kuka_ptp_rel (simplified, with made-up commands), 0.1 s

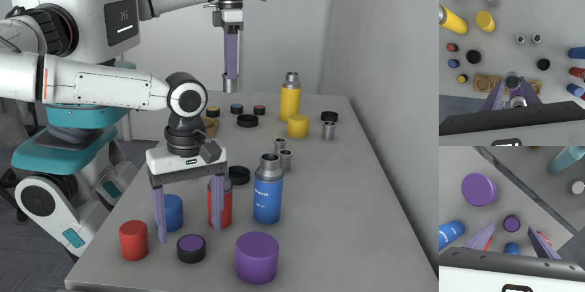R joints 106 76 -117 106 -90 77 -92, 406 -410 59, 0 1 -100, -86 -52 0, 92. L joints 102 22 -81 99 102 -101 95, 416 55 236, 1 0 -100, 28 -96 0, 46. Torso joints 304. Base. Camera 552 -970 501, -15 89 -43, 99 16 0

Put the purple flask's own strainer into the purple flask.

R: PTP_REL {A1 0.06, A2 -0.02, A3 0.04, A4 -0.04, A5 0.07, A6 0.10, A7 -0.04}
L: PTP_REL {A1 2.79, A2 -0.88, A3 0.02, A4 1.88, A5 3.20, A6 0.57, A7 3.19}
L: GRIP(36.2)
